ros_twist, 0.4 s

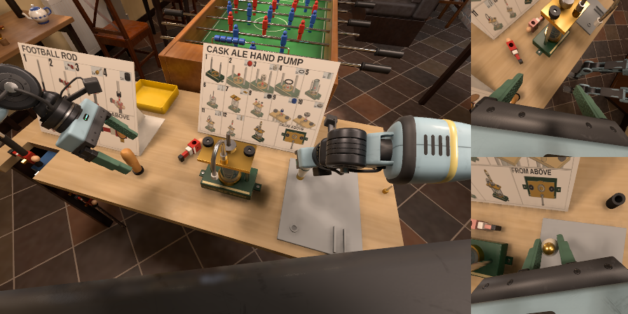R 498 -248 77, 47 -1 -88, -3 -100 0, 30. L 494 212 198, -3 -56 -83, -99 -9 9, 100. Base. Camera 174 -7 582, 58 -6 -81, -10 -100 0

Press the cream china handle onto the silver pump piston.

right_twist: {linear: {x: 0.000, y: 0.000, z: 0.000}, angular: {x: 0.00, y: 0.00, z: 0.00}}
right_gripper: {position: 0.021}
left_twist: {linear: {x: -0.011, y: 0.102, z: -0.018}, angular: {x: 0.15, y: -0.17, z: 0.53}}
left_gripper: {position: 0.100}
cmd_vel: {linear: {x: 0.000, y: 0.000}, angular: {z: 0.000}}
